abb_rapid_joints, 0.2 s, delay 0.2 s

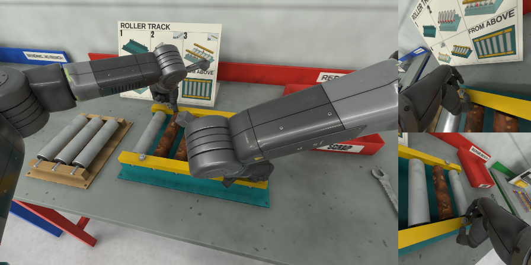R joints 125 6 -109 115 -93 97 -33, 411 -17 68, 0 1 -100, 74 -67 -1, 17, tips 17 24 107, 17 69 108, 7 43 74, -10 40 66, -21 39 59. L joints 109 33 -101 83 61 -83 89, 648 228 68, 0 1 -100, -80 -60 0, 17, tips 17 -24 106, 17 -69 107, 7 -44 74, -10 -40 66, -22 -39 60. Torso joints 182. Base. Camera 162 19 458, 69 16 -71, 20 -98 -3
T_ROB_R: MoveAbsJ [124.9,6.0,-108.5,114.8,-93.2,96.5,-33.5], vmax, fine, tool0;
T_ROB_R: g_MoveTo 17.1;
T_ROB_R: Set_thumb [17.2,24.2,106.6];
T_ROB_R: Set_index [16.9,69.4,108.2];
T_ROB_R: Set_middle [6.7,43.3,73.6];
T_ROB_R: Set_ring [-9.7,40.4,66.2];
T_ROB_R: Set_little [-21.4,39.3,59.2];
T_ROB_L: MoveAbsJ [108.6,33.5,-101.0,82.7,61.1,-83.3,88.6], vmax, fine, tool0;
T_ROB_L: g_MoveTo 17.3;
T_ROB_L: Set_thumb [17.5,-24.1,106.4];
T_ROB_L: Set_index [17.2,-69.0,107.3];
T_ROB_L: Set_middle [6.5,-43.8,73.7];
T_ROB_L: Set_ring [-9.9,-40.2,66.0];
T_ROB_L: Set_little [-21.6,-38.7,59.7];
Set_torso [182.3];
Set_base [0.0,0.0,0.0];

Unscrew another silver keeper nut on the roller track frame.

T_ROB_R: MoveAbsJ [121.7,-1.4,-110.4,95.7,-71.3,105.2,-4.8], vmax, fine, tool0;
T_ROB_R: g_MoveTo 16.6;
T_ROB_R: Set_thumb [17.1,24.2,107.2];
T_ROB_R: Set_index [16.9,69.1,108.1];
T_ROB_R: Set_middle [6.7,43.3,74.6];
T_ROB_R: Set_ring [-9.7,40.4,65.4];
T_ROB_R: Set_little [-21.2,39.3,58.9];
T_ROB_L: MoveAbsJ [107.3,41.8,-99.9,85.8,66.5,-62.9,56.0], vmax, fine, tool0;
T_ROB_L: g_MoveTo 17.5;
T_ROB_L: Set_thumb [17.4,-24.6,106.5];
T_ROB_L: Set_index [17.4,-69.0,107.1];
T_ROB_L: Set_middle [6.5,-43.6,73.1];
T_ROB_L: Set_ring [-9.8,-39.9,65.6];
T_ROB_L: Set_little [-21.1,-39.3,58.9];
Set_torso [186.3];
